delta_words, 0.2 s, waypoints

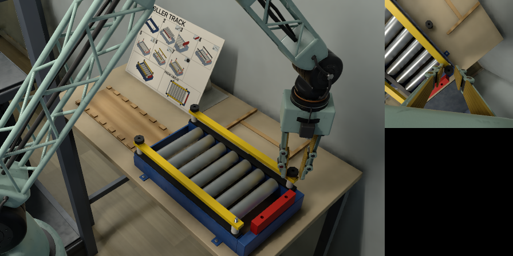R 283 853 820, 0 100 0, 99 0 -12, 38. Camera 990, 0 65 76, 100 0 0

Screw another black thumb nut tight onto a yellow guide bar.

R right 0 ccw 21
